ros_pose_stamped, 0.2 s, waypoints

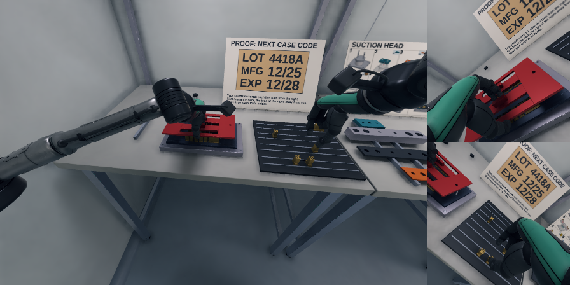R 467 -273 127, 0 0 -100, 100 0 0, 16, tips 15 25 124, 15 68 126, 7 44 74, -10 40 66, -21 39 60. L 587 21 72, 23 -3 -97, -96 14 -23, 45, tips 16 -16 125, 24 -76 125, 6 -76 125, -10 -43 55, -22 -42 50. Base. Camera 181 -5 372, 74 -4 -67, -5 -100 1
right_pose: {position: {x: 0.4667, y: -0.2726, z: 0.1267}, orientation: {x: -0.708, y: -0.707, z: 0.000, w: 0.001}}
right_gripper: {position: 0.0159}
right_thumb: {thumb_x: 0.0150, thumb_y: 0.0251, thumb_z: 0.1241}
right_index: {index_x: 0.0153, index_y: 0.0682, index_z: 0.1257}
right_middle: {middle_x: 0.0065, middle_y: 0.0438, middle_z: 0.0739}
right_ring: {ring_x: -0.0097, ring_y: 0.0402, ring_z: 0.0660}
right_little: {little_x: -0.0210, little_y: 0.0392, little_z: 0.0596}
left_pose: {position: {x: 0.5870, y: 0.0207, z: 0.0715}, orientation: {x: -0.650, y: 0.751, z: -0.087, w: 0.076}}
left_gripper: {position: 0.0451}
left_thumb: {thumb_x: 0.0155, thumb_y: -0.0157, thumb_z: 0.1246}
left_index: {index_x: 0.0239, index_y: -0.0757, index_z: 0.1253}
left_middle: {middle_x: 0.0065, middle_y: -0.0759, middle_z: 0.1252}
left_ring: {ring_x: -0.0100, ring_y: -0.0434, ring_z: 0.0554}
left_little: {little_x: -0.0220, little_y: -0.0421, little_z: 0.0504}
base: {forward: 0.0000, left: 0.0000, turn_left: 0.000}

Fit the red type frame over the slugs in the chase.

right_pose: {position: {x: 0.4664, y: -0.2724, z: 0.1270}, orientation: {x: -0.708, y: -0.707, z: 0.000, w: 0.001}}
right_gripper: {position: 0.0152}
right_thumb: {thumb_x: 0.0148, thumb_y: 0.0252, thumb_z: 0.1241}
right_index: {index_x: 0.0158, index_y: 0.0679, index_z: 0.1256}
right_middle: {middle_x: 0.0064, middle_y: 0.0433, middle_z: 0.0736}
right_little: {little_x: -0.0216, little_y: 0.0393, little_z: 0.0591}
left_pose: {position: {x: 0.5851, y: 0.0137, z: 0.0661}, orientation: {x: -0.650, y: 0.751, z: -0.090, w: 0.077}}
left_gripper: {position: 0.0301}
left_thumb: {thumb_x: 0.0171, thumb_y: -0.0381, thumb_z: 0.1204}
left_index: {index_x: 0.0226, index_y: -0.0647, index_z: 0.1234}
left_middle: {middle_x: 0.0061, middle_y: -0.0649, middle_z: 0.1222}
left_ring: {ring_x: -0.0101, ring_y: -0.0436, ring_z: 0.0553}
left_little: {little_x: -0.0213, little_y: -0.0412, little_z: 0.0509}
